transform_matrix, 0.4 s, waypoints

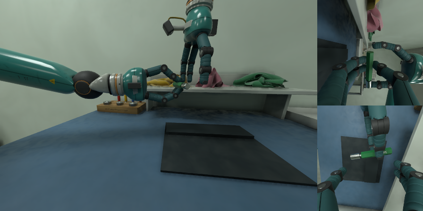R 495 73 1019, 0 0 -100, 90 45 0, 110, tips 0 -64 146, 12 62 147, -12 64 147. L 495 118 1000, 53 -85 0, 0 0 100, 8, tips 0 12 145, 12 -14 146, -12 -14 146. Base. Head 24 14. Camera 188 38 1016, 88 40 -25, 41 -91 0
right matrix: -0.445 0.895 -0.001 0.495 0.895 0.445 0.003 0.073 0.003 0.000 -1.000 1.019; gripper: 0.110; thumb: 0.000 -0.064 0.146; index: 0.012 0.062 0.147; middle: -0.012 0.064 0.147
left matrix: 0.845 0.000 0.535 0.495 0.535 0.001 -0.845 0.118 0.000 1.000 0.001 1.000; gripper: 0.008; thumb: 0.000 0.012 0.145; index: 0.012 -0.014 0.146; middle: -0.012 -0.014 0.146
base: 0.000 0.000 0.000
head: 0.420 0.248

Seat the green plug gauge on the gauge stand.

right matrix: -0.446 0.895 -0.003 0.497 0.895 0.446 0.001 0.067 0.002 -0.003 -1.000 1.021; gripper: 0.111; thumb: 0.000 -0.065 0.145; index: 0.012 0.064 0.147
left matrix: 0.845 0.000 0.535 0.495 0.535 0.001 -0.845 0.118 -0.001 1.000 0.001 1.000; gripper: 0.000; thumb: 0.000 -0.012 0.131; index: 0.012 0.005 0.138; middle: -0.012 0.007 0.137
